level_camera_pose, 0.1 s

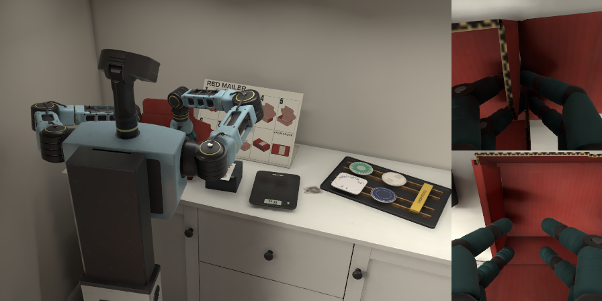R -154 962 1625, 2 100 6, -99 1 13, 30, tips 19 -23 131, 19 23 131, -19 23 131, -19 -23 131. L -335 1039 1642, 1 100 8, -97 -1 24, 0, tips 17 -2 126, 19 -15 128, -19 -6 129, -19 7 130. Base. Camera 1056, 1 51 86, 100 -1 0
R462740656502600506401501513030t500500500i500500500m500500500r500500500 L416760660501600508403499524000t500500500i500500500m500500500r500500500 B500500500

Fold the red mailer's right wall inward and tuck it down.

R455751658501600500401500513030t500499500 L416760661501600508403499524000t500489493i500517493m500529481r500469480
